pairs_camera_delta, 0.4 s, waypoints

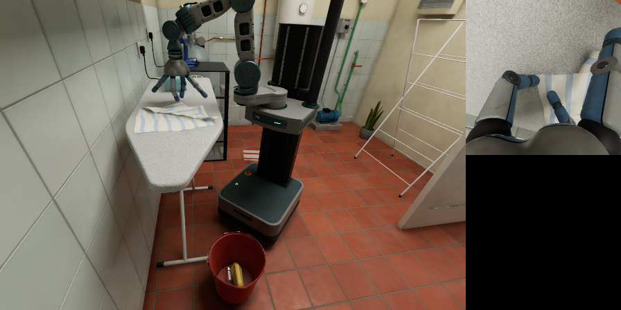R -247 -273 967, -4 84 55, -20 53 -83, 28, tips 0 -23 158, 124 0 138, 0 24 158, -124 0 138. Camera 1229, 4 -84 -55

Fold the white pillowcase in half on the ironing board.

position x=+0 y=+9 z=+8 rotation rx=+0.4 ry=-6.5 rz=-4.2 grip=+1 thumb thumb_x=+0 thumb_y=-1 thumb_z=-1 index index_x=+0 index_y=+0 index_z=+0 middle middle_x=+0 middle_y=+0 middle_z=+0 ring ring_x=+0 ring_y=+0 ring_z=+0
